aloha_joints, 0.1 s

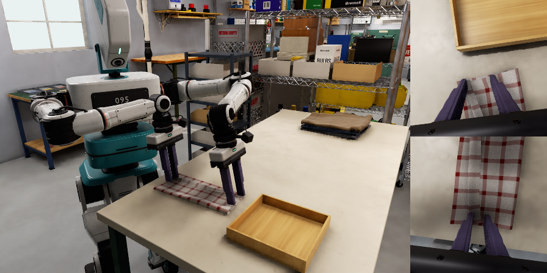R joints 91 -2 -86 102 -96 91 77, 339 101 22, 12 7 -99, 43 -90 -1, 22. L joints 103 38 -106 91 -92 80 78, 552 227 16, 18 10 -98, 43 -90 -1, 49. Torso joints 229. Base. Camera 1203 -226 499, -83 44 -34, 48 88 -2
[1.799, 0.668, -1.851, 1.586, -1.603, 1.396, 1.362, 0.38, 1.586, -0.029, -1.506, 1.774, -1.674, 1.593, 1.352, 0.17, 0.229, 0.000, 0.000, 0.000]

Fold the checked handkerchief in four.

[1.792, 0.666, -1.856, 1.583, -1.607, 1.391, 1.361, 0.39, 1.593, -0.020, -1.497, 1.760, -1.664, 1.598, 1.329, 0.17, 0.229, 0.000, 0.000, 0.000]
